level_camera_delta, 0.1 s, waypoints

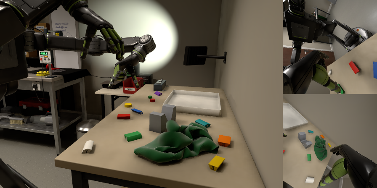R -120 51 636, 0 100 0, 99 0 -17, 96, tips 15 -12 123, 21 106 124, 4 106 125, -13 107 122, -28 104 102. L -76 196 870, 1 85 -53, 100 1 3, 72, tips 15 12 123, 15 -106 124, 6 -44 74, -10 -40 66, -21 -39 60. Base. Camera 346, 0 26 97, 100 0 0

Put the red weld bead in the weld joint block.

R500500501500500500500 L499508499500500500490t500489501i500511501m500500500r500500500l500500500
